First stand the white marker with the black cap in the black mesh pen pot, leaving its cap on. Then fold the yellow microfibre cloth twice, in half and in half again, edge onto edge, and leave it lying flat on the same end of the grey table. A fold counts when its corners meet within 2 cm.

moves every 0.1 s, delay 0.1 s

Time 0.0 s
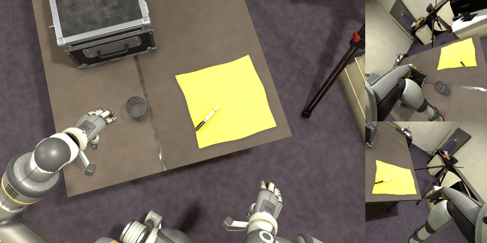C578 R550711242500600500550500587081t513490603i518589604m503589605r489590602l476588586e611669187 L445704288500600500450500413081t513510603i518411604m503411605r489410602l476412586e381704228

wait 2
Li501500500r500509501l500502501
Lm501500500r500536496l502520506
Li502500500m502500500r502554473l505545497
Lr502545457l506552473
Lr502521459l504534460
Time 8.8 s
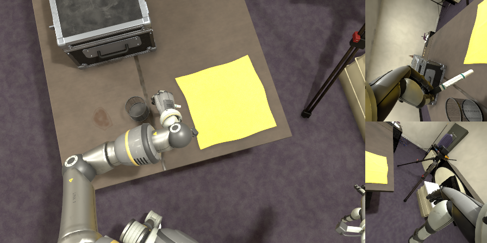C578 R615711239500600500550500587081t513490603i518589604m503589605r489590602l476588586e616666140 L478738320448583523490521403006t512473604i519456606m505454605r491464547l482465543e425717262

L475495506498512513500
L475498506498512513500
L474499507499512513500
L474499507499513513500
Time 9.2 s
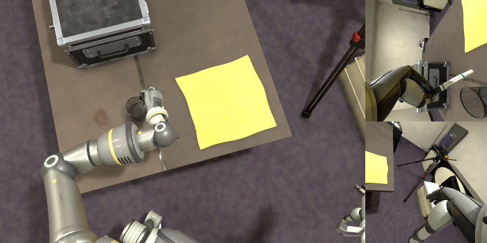C578 R615711239500600500550500587081t513490603i518589604m503589605r489590602l476588586e616666140 L467735322438572531470514406006t512473604i519456606m505454605r491464547l482465543e413710262

L473500507498513514500e472475497
L473500506498512514500
L477499506499510511500
L482501504499508508500
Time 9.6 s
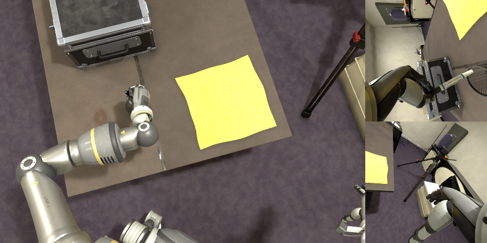C578 R615711239500600500550500587081t513490603i518589604m503589605r489590602l476588586e616666140 L456735325431560541451504413006t512473604i519456606m505454605r491464547l482465543e402700261

L489500503499505505500
L495500501
L499500500500501501500
hold
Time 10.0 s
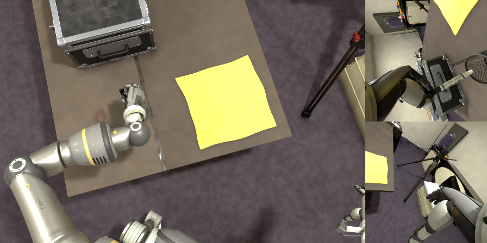C578 R615711239500600500550500587081t513490603i518589604m503589605r489590602l476588586e616666140 L452735327430556545446500416006t512473604i519456606m505454605r491464547l482465543e397696259

hold
hold
L501514500
L502530500
L503543499
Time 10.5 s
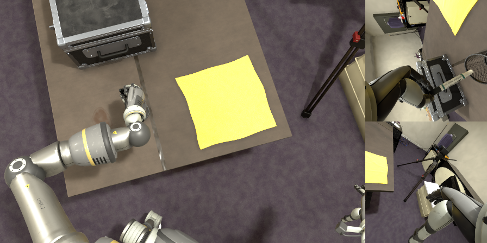C578 R615711239500600500550500587081t513490603i518589604m503589605r489590602l476588586e616666140 L452735327430556546445500416006t512473604i519456606m505454605r491464547l482465543e397697259

L503547498
R500500500 L503541498
L502532499
L501524500e507508499
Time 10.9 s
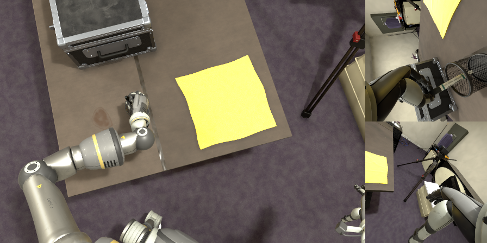C578 R615711239500600500550500587081t513490603i518589604m503589605r489590602l476588586e616666140 L453755326430556545445500416005t512473604i519456606m505454605r491464547l482465543e401706257

L500519499
L500510500
hold
hold
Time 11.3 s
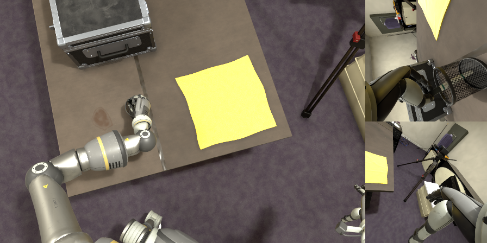C578 R615711239500600500550500587081t513490603i518589604m503589605r489590602l476588586e616666140 L453763326430556545445500416005t512473604i519456606m505454605r491464547l482465543e404709256

hold
Lt501492498i499504499m500504499
Lt501500500i500501500m500501500
Lt500501500i500499500m500499500
hold
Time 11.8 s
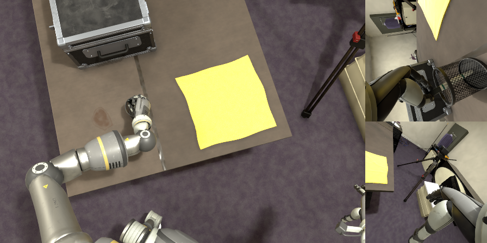C578 R615711239500600500550500587081t513490603i518589604m503589605r489590602l476588586e616666140 L453763326430556545445500416007t513474605i519455606m505454606r491464547l482465543e404709256

Lt500500499i500499499m500498499
Lt500501500i500499500
Lt500504500i500495500m500495500
Lt500508500i500489500m500491501r500501504l500501501
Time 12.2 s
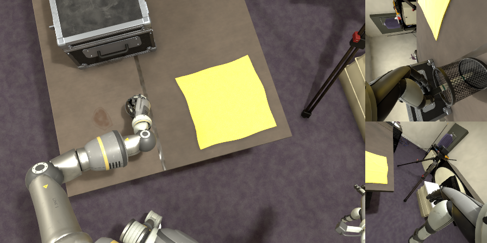C578 R615711239500600500550500587081t513490603i518589604m503589605r489590602l476588586e616666140 L453763326430556545445500416010t513476604i519454606m505452605r491464547l482465543e404709256

Lt500509500i500487500m500489501r500501503l500502505
Lt500505500r501502504l500501504
Lt500501500i500494500m500495500r500501504l501502503
Lt500499500l501500503
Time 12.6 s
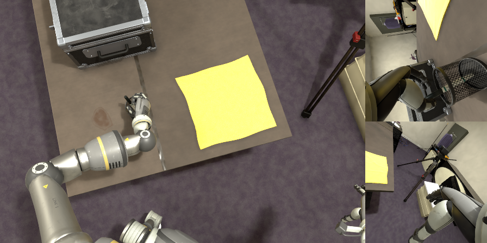C578 R615711239500600500550500587081t513490603i518589604m503589605r489590602l476588586e616666140 L453763326430556545445500416028t512483604i519443606m505443606r491465550l481467545e404709256

Lt500498500r500499503l501500503
Lr500500502
hold
hold
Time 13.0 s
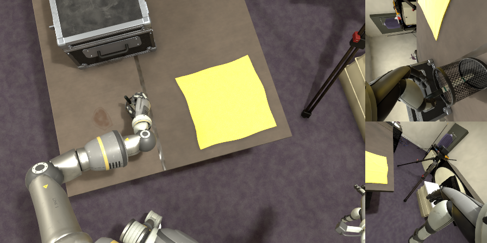C578 R615711239500600500550500587081t513490603i518589604m503589605r489590602l476588586e616666140 L453763326430556545445500416030t513482604i520439606m505439605r492466555l482467550e404709256

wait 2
L504493498
L510480493
L515466490
L516457490
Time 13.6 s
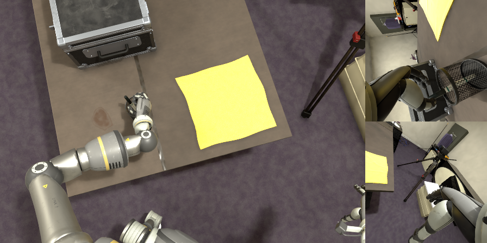C578 R615712239500600500550500587081t513490603i518589604m503589605r489590602l476588586e616666140 L455759325430556545445500416030t513482604i520439606m505439605r492466555l482467550e404708257

L512457493
L506465496
L502477499
L500490500
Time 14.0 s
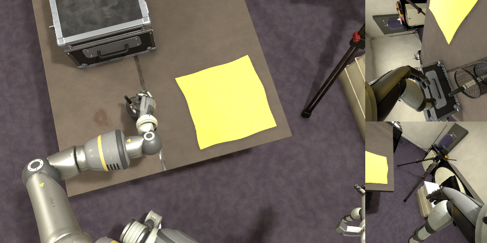C578 R615711239500600500550500587081t513490603i518589604m503589605r489590602l476588586e616666140 L460742322431556546445500416030t513482604i520439606m505439605r492466555l482467550e403705259

L500498500
hold
hold
L508505501498498496500
L517511503497496491500e514510505
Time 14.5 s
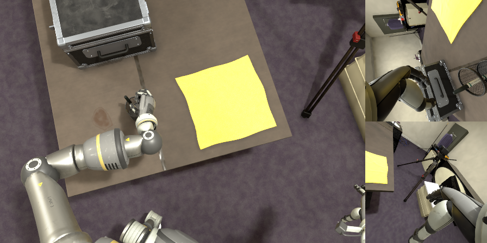C578 R615712239500600500550500587081t513490603i518589604m503589605r489590602l476588586e616666140 L460740321430556545445500416030t513482604i520439606m505439605r492466555l482467550e403704259

L524515504496495488500
L528517504494494486500
L530517505494494484500
L530518505494494484500
